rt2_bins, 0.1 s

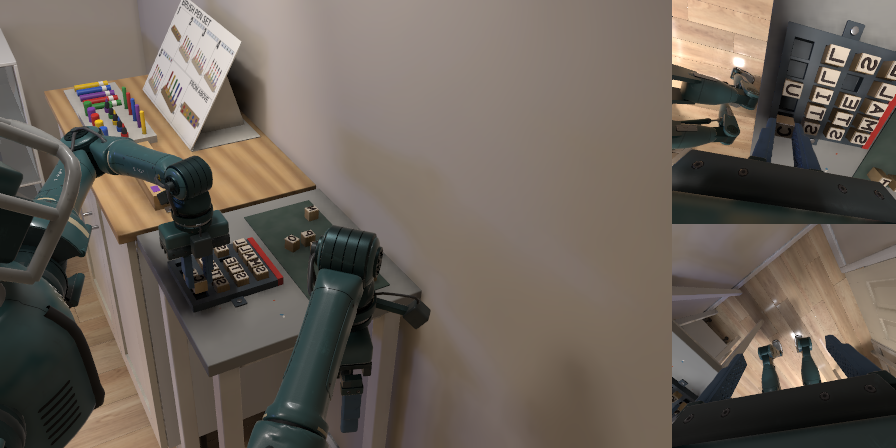R 478 -65 169, 0 0 -100, 0 -100 0, 110. L 281 323 52, 0 0 -100, 93 36 0, 23. Base. Camera 359 -667 837, 14 82 -56, 99 -14 3

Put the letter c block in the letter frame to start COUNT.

0 128 128 128 128 128 128 0 128 128 125 128 128 128 223 128 128 128
